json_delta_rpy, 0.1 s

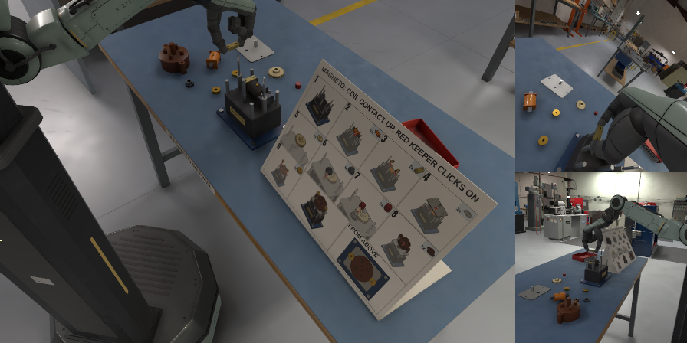R 362 -332 202, -1 -1 -100, 71 -71 0, 17, tips 19 30 148, 20 79 150, 8 54 76, -14 52 67. Base. Camera -461 -545 738, 63 12 -77, 17 -99 -2

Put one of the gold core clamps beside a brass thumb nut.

{"arm": {"position": {"x": 10.6, "y": 14.6, "z": -14.7}, "grip": 0.02}}
